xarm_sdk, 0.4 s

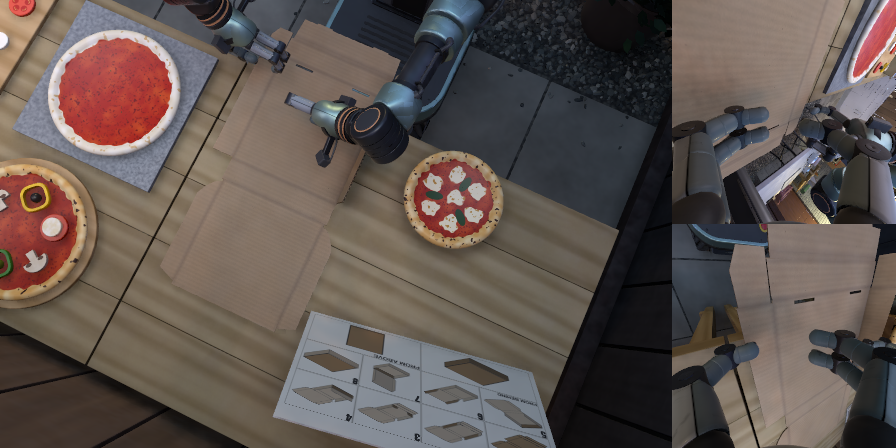R 477 -125 41, -3 50 -87, 0 87 50, 50, tips 0 -34 131, 12 33 132, -12 33 131. L 536 -14 69, -17 -68 -72, 17 -74 65, 29, tips 0 23 129, 12 -23 130, -12 -22 131. Base. Camera 853 206 1086, -14 -7 -99, -44 90 0
right.set_servo_cartesian([477.2, -125.5, 41.0, 150.0, -1.4, -179.2])
right.set_gripper_position(335)
right.move_thumb(0.0, -34.1, 131.2)
right.move_index(11.5, 32.5, 131.9)
right.move_middle(-11.5, 32.8, 131.5)
left.set_servo_cartesian([536.1, -14.2, 68.7, 137.7, 13.9, 0.6])
left.set_gripper_position(194)
left.move_thumb(0.0, 23.4, 129.4)
left.move_index(11.5, -22.5, 130.4)
left.move_middle(-11.5, -22.5, 130.6)
base.move(0.0, 0.0, 0.0)

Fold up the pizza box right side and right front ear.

right.set_servo_cartesian([455.7, -139.5, 13.3, 152.0, -0.2, -179.2])
right.set_gripper_position(336)
right.move_thumb(0.0, -34.4, 130.9)
right.move_index(11.5, 32.8, 132.0)
right.move_middle(-11.5, 33.1, 131.5)
left.set_servo_cartesian([567.3, -41.4, 35.3, 137.3, 15.0, 1.0])
left.set_gripper_position(200)
left.move_thumb(0.0, 23.8, 129.6)
left.move_index(11.5, -23.1, 130.8)
left.move_middle(-11.5, -22.7, 131.0)
